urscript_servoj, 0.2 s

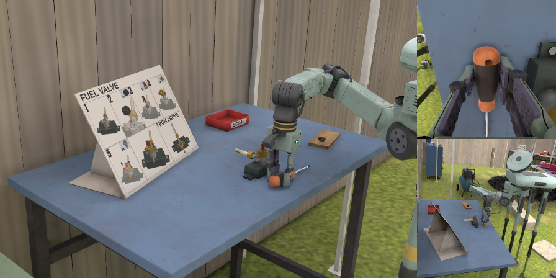R joints 19 101 -76 129 -72 94 15, 467 266 22, 0 0 -100, 99 12 0, 32. Torso joints 586. Base. Camera -384 1311 631, 70 -63 -35, -66 -75 3
servoj([0.3255, 1.7709, -1.3241, 2.2428, -1.2610, 1.6329, 0.2641])
rq_move(187)
set_torso([0.586])
set_base([0.000, 0.000, 0.0000])

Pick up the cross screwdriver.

servoj([0.3247, 1.7832, -1.3026, 2.2320, -1.2383, 1.6453, 0.2610])
rq_move(213)
